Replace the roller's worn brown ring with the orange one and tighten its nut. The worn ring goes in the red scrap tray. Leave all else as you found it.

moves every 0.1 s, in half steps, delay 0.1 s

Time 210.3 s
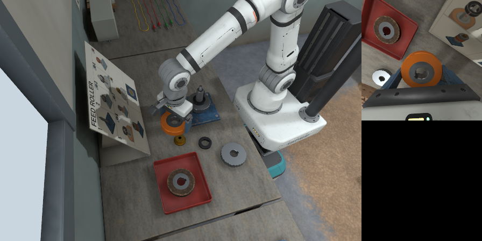C555 R499664362500600499421500561099e573569400

R556466594502474498500
R556466592502474500500
R558472592500474500500
R560480594500474500500
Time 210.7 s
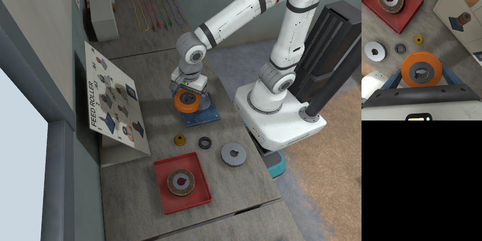C555 R511658382500600499410500544099e590564411

R555492589502476500500
R547504578502480498500
R529520554500484498500
R513530529500490500500
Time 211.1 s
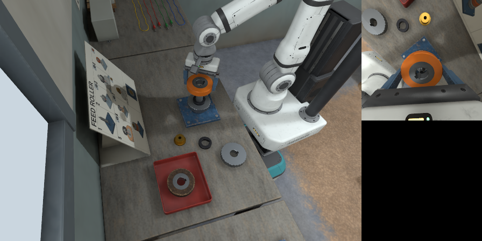C555 R523658400500600499404500529099e605563418

R502530511
R500522502
R500512500
hold
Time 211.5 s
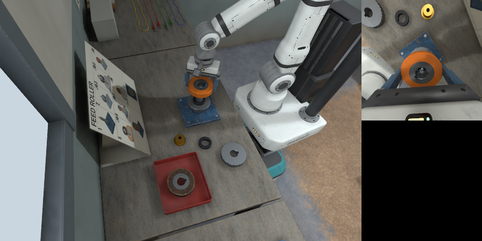C555 R523665402500600499403500526099e605563417

hold
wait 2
R500498500500502500500
R500502500
R500506500
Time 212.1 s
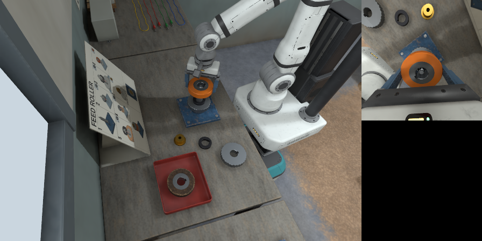C555 R523665402500600499404500527099e604563417

R500506500
R500506500
R500508500
R500510500
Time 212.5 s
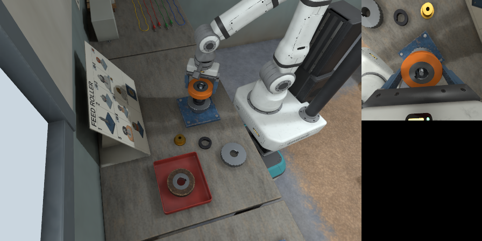C555 R523667402500600499404500527099e603563417

R500508500
R498506500
R498502500
hold
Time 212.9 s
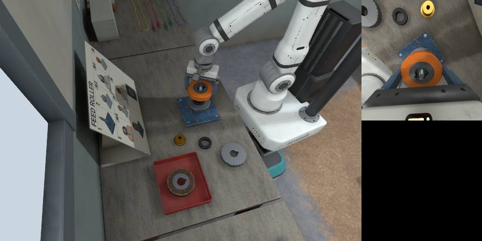C555 R523669402500600499404500527099e602563417

R498498500
hold
hold
R498510500
R500524500
